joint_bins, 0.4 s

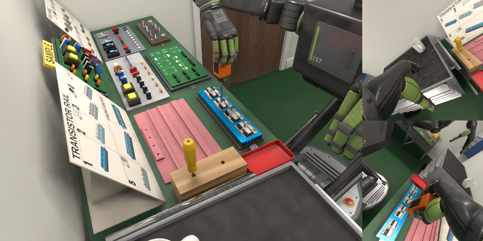R joints 103 54 -71 106 124 -84 -29, 385 -156 1019, 2 -2 -100, 2 100 -2, 36, tips 21 19 124, 20 70 126, 4 70 125, -13 70 121, -27 65 109. L joints 102 50 -46 98 76 -115 38, 458 289 1124, 0 0 -100, -100 0 0, 96, tips 15 12 123, 21 -106 124, 4 -106 125, -13 -107 122, -28 -104 102. Torso joints 275. Base. Camera 814 425 1431, -30 -67 -68, -87 49 -10

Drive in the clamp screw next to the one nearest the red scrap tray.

126 124 130 122 133 121 113 57 122 117 132 129 133 130 128 130 130 128 128 128 128 128 128 128 128 128 128 128 128 128 255 128 128 128 128 128 128 128 128 128 128 128 128 128 128 128 128 128 128 128
